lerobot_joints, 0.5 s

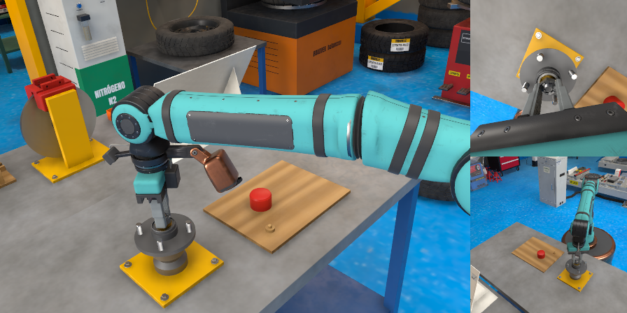R joints -34 21 74 0 86 161, 725 455 138, 0 0 -100, 81 -59 0, 26. Camera 31 674 689, 75 -43 -51, -53 -85 -7
{"j1.pos": -34.5, "j2.pos": 20.5, "j3.pos": 73.6, "j4.pos": -0.3, "j5.pos": 85.7, "j6.pos": 160.6, "grip.pos": 24}

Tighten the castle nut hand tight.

{"j1.pos": -34.4, "j2.pos": 20.5, "j3.pos": 73.6, "j4.pos": 0.3, "j5.pos": 85.3, "j6.pos": 160.7, "grip.pos": 37}
